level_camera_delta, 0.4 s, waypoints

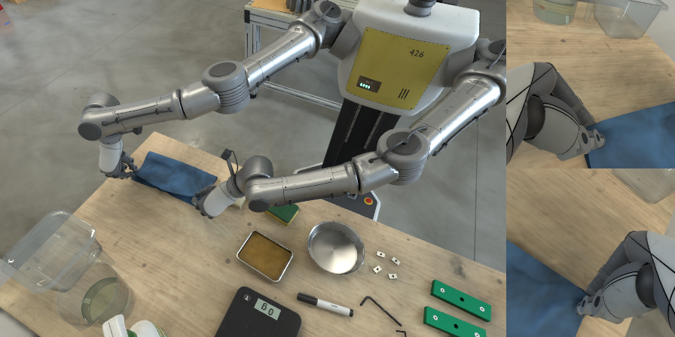R -374 729 525, 18 93 33, -38 37 -85, 0, tips 17 44 136, 18 57 136, 7 48 68, -11 47 60. L -161 730 433, -55 67 50, 53 -18 83, 0, tips 17 -43 135, 18 -57 136, 7 -48 67, -11 -47 60. Camera 759, 1 80 60, 100 -1 0

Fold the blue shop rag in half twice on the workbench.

R499507499501500499501t501511493i502490495m500499505r500499506 L500509497500500501500t501490495i502510494m500502506r500501505
